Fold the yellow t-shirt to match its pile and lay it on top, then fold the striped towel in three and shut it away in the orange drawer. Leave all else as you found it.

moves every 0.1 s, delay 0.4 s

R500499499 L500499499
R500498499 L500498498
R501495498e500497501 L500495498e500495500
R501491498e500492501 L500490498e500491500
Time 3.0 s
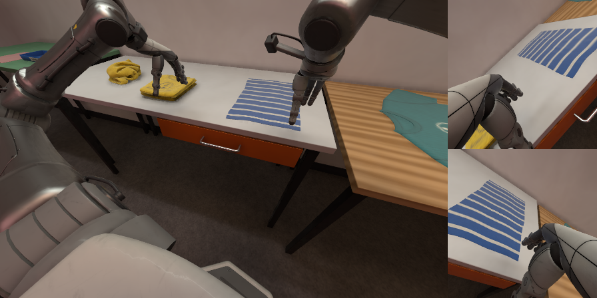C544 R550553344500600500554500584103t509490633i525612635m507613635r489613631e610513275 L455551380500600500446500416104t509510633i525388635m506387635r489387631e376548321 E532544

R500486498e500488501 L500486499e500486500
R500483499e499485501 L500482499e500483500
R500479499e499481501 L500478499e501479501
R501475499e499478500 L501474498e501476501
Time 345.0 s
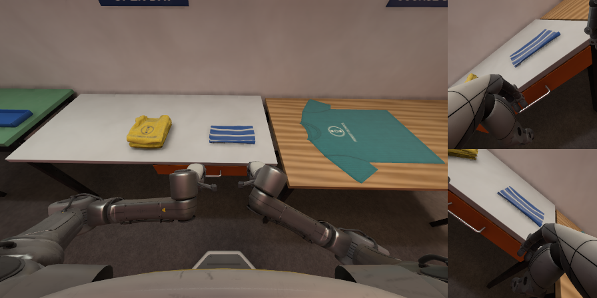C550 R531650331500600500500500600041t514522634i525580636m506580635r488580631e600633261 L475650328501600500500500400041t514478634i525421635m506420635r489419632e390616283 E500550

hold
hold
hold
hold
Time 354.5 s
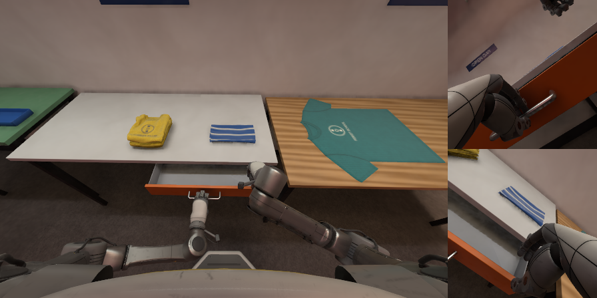C550 R531650330500600500500500600041t514522634i525580636m506580635r488580631e600633259 L477688323500574567500567426005t517459632i524438634m506437634r489436632e398633255 E500550

Lt504466481
Lt504466482
Lt504466482
Lt504466481
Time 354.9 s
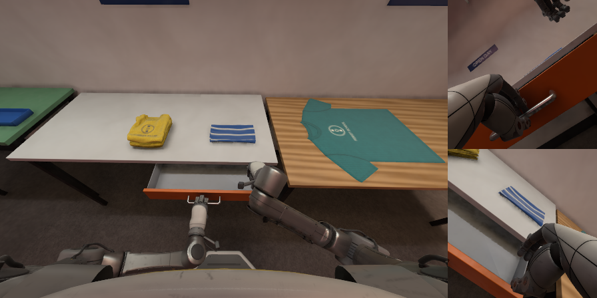C550 R531650330500600500500500600041t514522634i525580636m506580635r488580631e600633259 L477688318500574567500567426005t517459632i524438634m506437634r489436632e398633251 E500550

L501498497t504466481
L501498495t504466481
L501498493t504466482
L501498492t504466482
L501498491t504466482
L501498492t504466481
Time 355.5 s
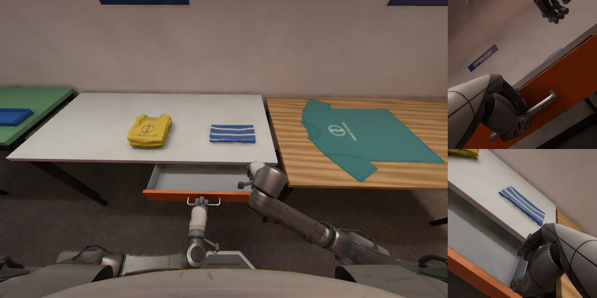C550 R531650330500600500500500600041t514522634i525580636m506580635r488580631e600633259 L477688316500574567500567426005t517459632i524438634m506437634r489436632e398633250 E500550

L501498492t504466481
L501498492t504466482
L501498492t504466482
L501498492t504466482
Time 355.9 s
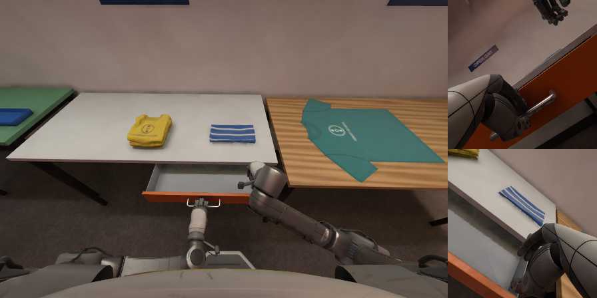C550 R531650330500600500500500600041t514522634i525580636m506580635r488580631e600633259 L477688313500574567500567426005t517459632i524438634m506437634r489436632e398634249 E500550

L501498492t504466481
L501498492t504466481
L501498492t504466481
L501498492t504466482
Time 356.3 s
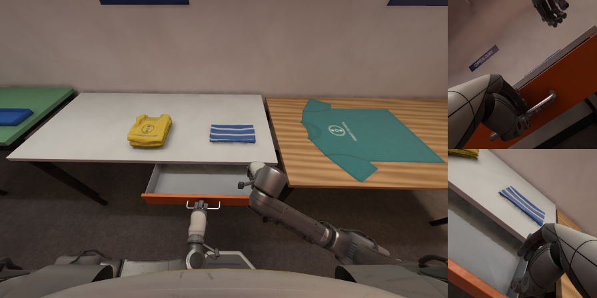C550 R531650330500600500500500600041t514522634i525580636m506580635r488580631e600633259 L477688311500574567500567426005t517459632i524438634m506437634r489436632e397634247 E500550

L501498492t504466482
L501498492t504466482
L501498492t504466481
L501498492t504466481
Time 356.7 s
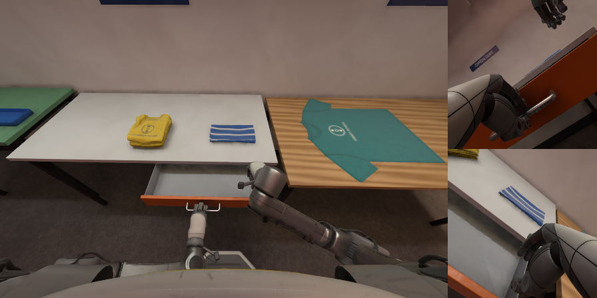C550 R531650330500600500500500600041t514522634i525580636m506580635r488580631e600633259 L477688308500574567500567426005t517459632i524438634m506437634r489436632e397634246 E500550

L501498492t504466481
L501498492t504466482
L501498491t504466482
L501498491t504466482
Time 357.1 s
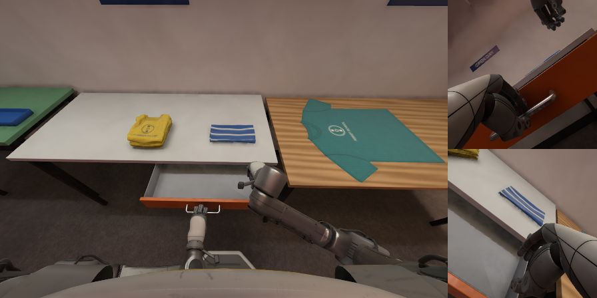C550 R531650330500600500500500600041t514522634i525580636m506580635r488580631e600633259 L477688306500574567500567426005t517459632i524438634m506437634r489436632e397634244 E500550

L501498492t504466481
L501498493t504466481
L501498492t504466481
L501498492t504466482
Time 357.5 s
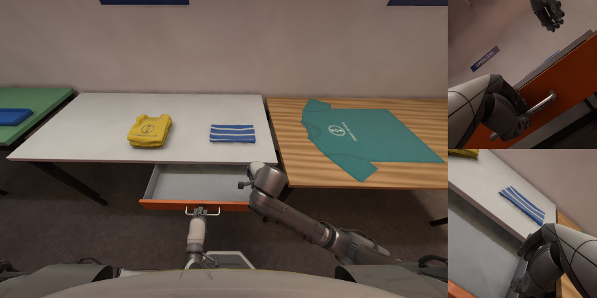C550 R531650330500600500500500600041t514522634i525580636m506580635r488580631e600633259 L476688304500574567500567426005t517459632i524438634m506437634r489436632e397634242 E500550

L501498492t504466482
L501498492t504466482
L501498492t504466481
L501498492t504466481
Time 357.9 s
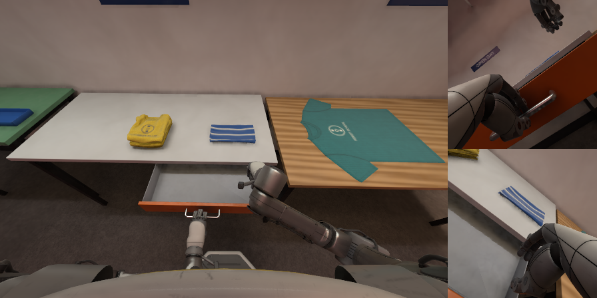C550 R531650330500600500500500600041t514522634i525580636m506580635r488580631e600633259 L476688301500574567500567426005t517459632i524438634m506437634r489436632e397634241 E500550

L501498492t504466481
L501498492t504466482
L501498492t504466482
L501498492t504466482
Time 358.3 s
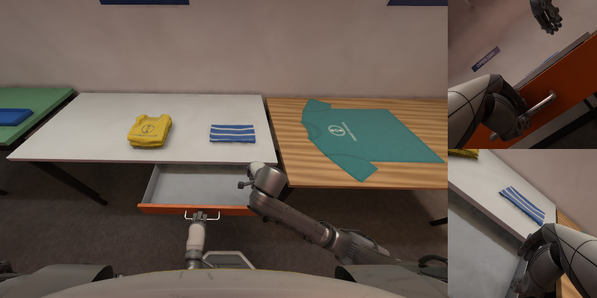C550 R531650330500600500500500600041t514522634i525580636m506580635r488580631e600633259 L476688299500574567500567426005t517459632i524438634m506437634r489437632e396634239 E500550

L501498492t504466481
L501498492t504466481
L501498491t504466481
L501498491t504466482
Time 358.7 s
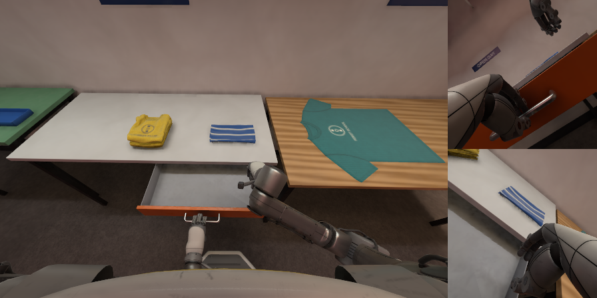C550 R531650330500600500500500600041t514522634i525580636m506580635r488580631e600633259 L476688296500574567500567426005t517459632i524438634m506437634r489436632e396634238 E500550

L501498493t504466482
Lt504466481
Lt504466481
L501498498t504466481
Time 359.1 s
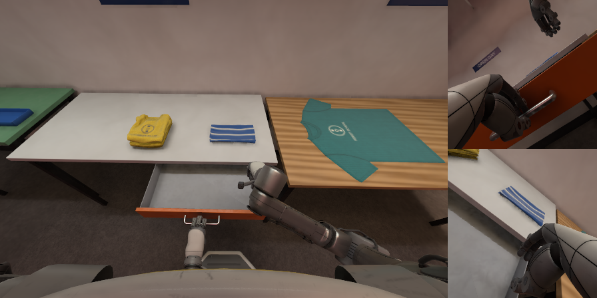C550 R531650330500600500500500600041t514522634i525580636m506580635r488580631e600633259 L476688294500574567500567426005t517459632i524438634m506437634r489436632e396634236 E500550

Lt504466482
Lt502482492i499510496m500504498r500504499
Lt500500499i500501500m500501500r500501500
Lt500501500i500499500m500499500r500499500
hold
Lt500499500i500499500m500499500r500498500
Lt500500499i500499500m500499500
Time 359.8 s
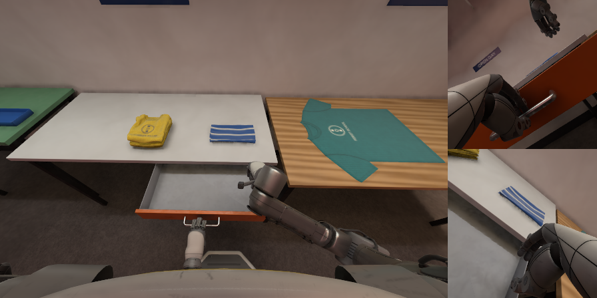C550 R531650330500600500500500600041t514522634i525580636m506580635r488580631e600633259 L476688292500574567500567426006t517459632i524438634m506437634r489436632e396634235 E500550

Lt500503500i500496500m500495500r500496500
Lt499508500i500492500m500493500r500493499
Lt499508502m500494501
Li500496501
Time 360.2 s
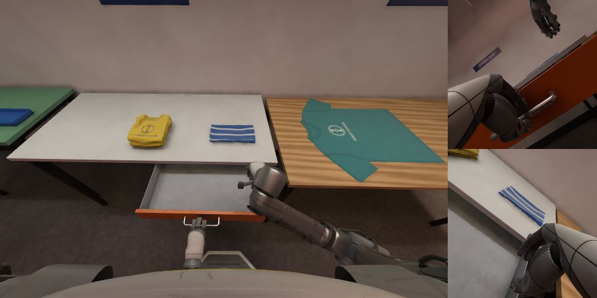C550 R531650330500600500500500600041t514522634i525580636m506580635r488580631e599633260 L476688292500574567500567426010t517462633i524436635m506435634r489435632e396634235 E500550

Lt499505501i500496501m500496501r500496500
Li500498500m501497500
hold
hold
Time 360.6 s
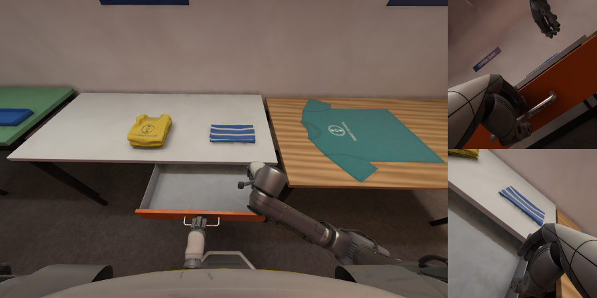C550 R531650330500600500500500600041t514522634i525580636m506580635r488580631e599633260 L476688292500574567500567426025t515469633i524428635m506428635r489428631e396634235 E500550

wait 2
R501499500 L500495494t500501500i500499500
R502498500 L500490489m500499500r500499500
R503498500 L500482488498500500500t500501500
R503498501500501500500 L500474491496500500500t500502500i500498500m500499500r500498500
R504497502 L499465496492500500500r500499500e486493498
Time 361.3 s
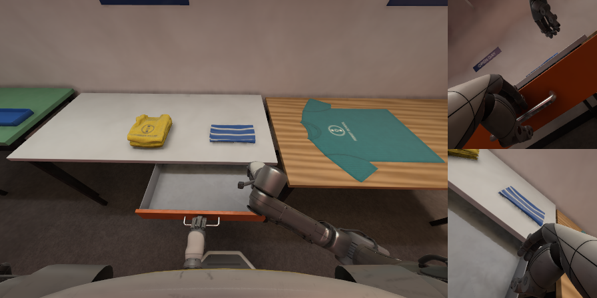C550 R531650330500600500500500600041t514522634i525580636m506580635r488580631e599633260 L476687292500574567500567426031t515473634i524426635m507425635r489425631e396634235 E500550

R504497503 L499459501489500500500m500499500r500499500e487492501
R505497504 L500458506487500500500e491494503
R505497504t500499500 L501462511487500500500t500501500i500499500m500498500r500499500e496497505
R505497505 L501465520487500500500e501501514
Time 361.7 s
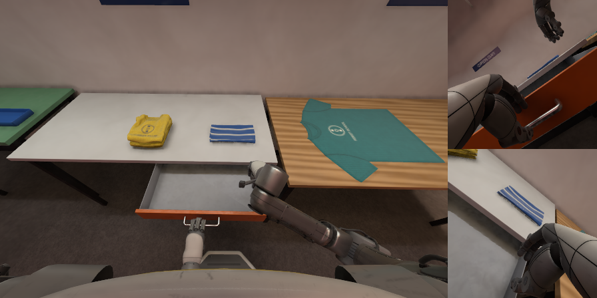C550 R532650331500600500500500600041t514522634i525580636m506580635r488580631e600632260 L476679288500577563500563423034t514474634i524424635m507424635r489423631e393633232 E500550

R505497507i500501500m500501500r500501500 L501468530488500500500t500502500r500498500e506503523
R505498509 L501471538488500501500t500501500r500499500e510504532
R505498511 L502476542488500501500t500501500i500499500m500499500r500499500e513503538
R504498512 L502482542489500500500e513501540
